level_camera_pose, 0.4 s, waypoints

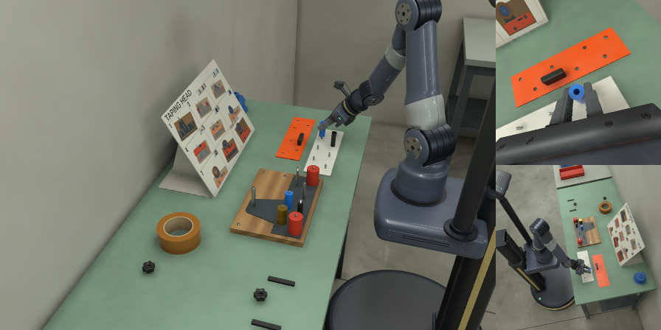R 255 933 1549, -60 73 32, 47 0 88, 20. Base. Camera 997, -1 58 81, 100 1 0
R564733637440573532547500588020 B500500500

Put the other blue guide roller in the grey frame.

R560714631437573527540500592000
